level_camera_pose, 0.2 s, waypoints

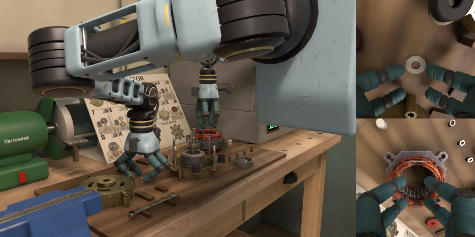R 97 207 1053, 0 100 -1, 19 -1 -98, 24, tips 19 -20 131, 19 20 131, -19 20 131, -19 -20 131. L -91 304 769, 0 100 0, 92 0 -40, 26, tips 18 21 109, 19 -21 109, -19 -21 109, -19 21 109. Base. Camera 318, 0 18 98, 100 0 0
R524552513500600499519499402024t500500500i500500500m500500500r500500500 L477576442500600500592500460026t500500500i500500500m500500500r500500500 B500500500

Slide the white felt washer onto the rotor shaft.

Rt500501500 L477576442499600500592501461026
